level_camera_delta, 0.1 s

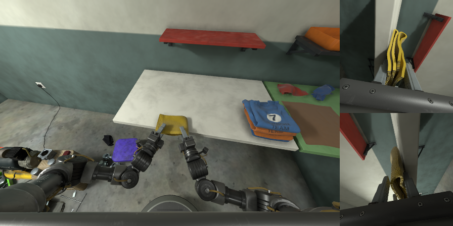R 66 569 369, -27 0 96, 0 100 0, 33. L -34 567 388, 46 0 89, 0 -100 0, 33. Base. Head 0 49. Camera 1391, 0 75 66, 100 0 0

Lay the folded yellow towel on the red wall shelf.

R501509501501500500490 L500510500500500500489 B500500500
